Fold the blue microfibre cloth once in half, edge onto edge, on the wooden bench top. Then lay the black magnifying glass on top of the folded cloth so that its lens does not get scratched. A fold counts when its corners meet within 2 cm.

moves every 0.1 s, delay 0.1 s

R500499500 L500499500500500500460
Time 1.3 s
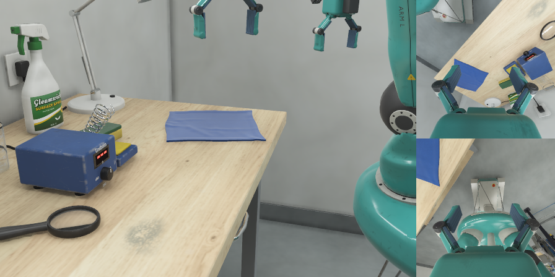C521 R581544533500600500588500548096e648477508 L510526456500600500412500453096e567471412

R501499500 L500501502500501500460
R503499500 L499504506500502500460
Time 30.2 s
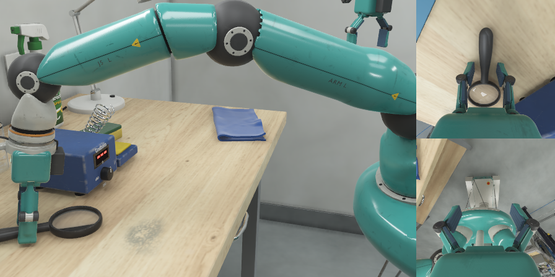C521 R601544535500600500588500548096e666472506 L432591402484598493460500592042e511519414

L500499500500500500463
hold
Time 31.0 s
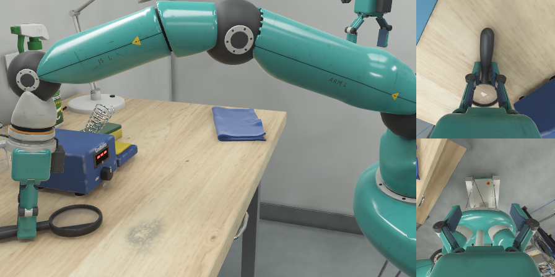C521 R601544535500600500588500548096e666472506 L432590402484598493460500592020e511518414

L500482500
L500479500
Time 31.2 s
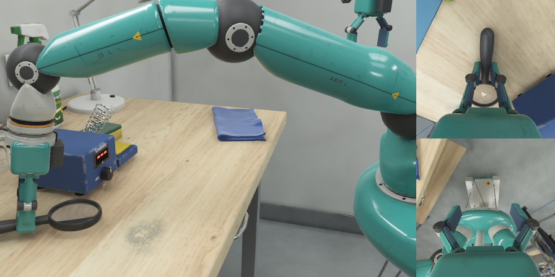C521 R601544535500600500588500548096e666472506 L432587402484598493460500592020e511518414

L500479500
L501484500
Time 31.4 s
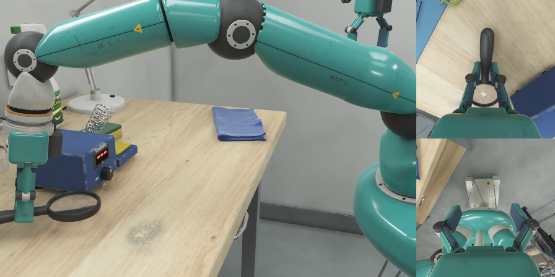C521 R601544535500600500588500548096e666472506 L432583402484598493460500592020e512517414

L501490499
hold
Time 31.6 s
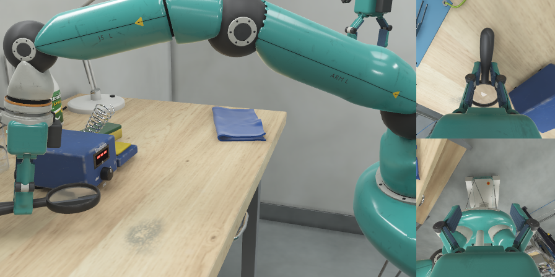C521 R601544535500600500588500548096e666472506 L432580402484598493460500592020e512516415

hold
L500499500
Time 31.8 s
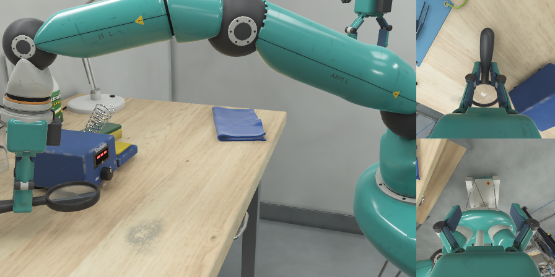C521 R601544535500600500588500548096e666472506 L432580402484598493460500592020e512515414

hold
hold
L506499499
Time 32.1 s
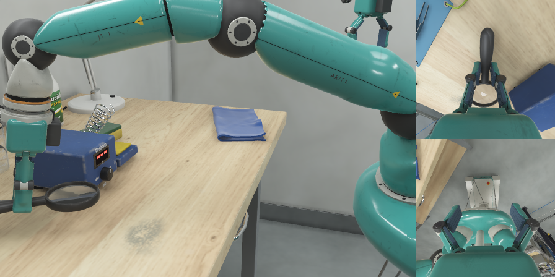C521 R601544535500600500588500548096e666472506 L432580402484598493460500592020e512516415

L514499499500499500500
L527498498500498500500
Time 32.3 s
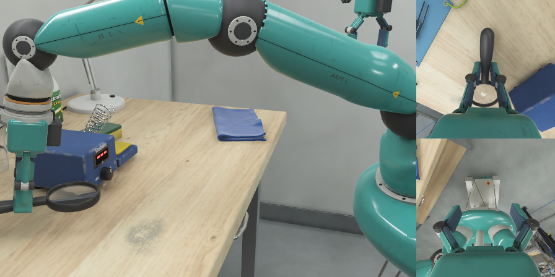C521 R601544535500600500588500548096e666472506 L432580402484598493460500592020e513514414

L540497499501497500500
L550497502501497499500
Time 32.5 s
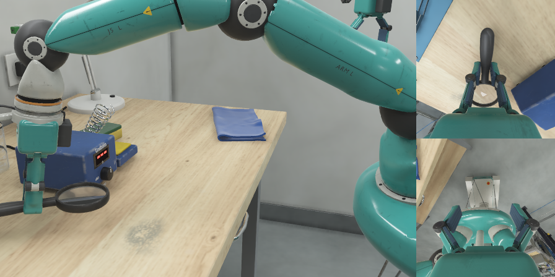C521 R601544535500600500588500548096e666472506 L437580402484598492459500591020e517507414

L554497508500496499500
L553499518500492499500
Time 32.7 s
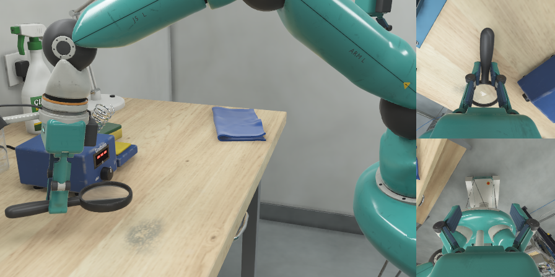C521 R601544535500600500588500548096e666472506 L448579402483598492457500590020e524497413

L549499528500489499500
L544499536500488498500
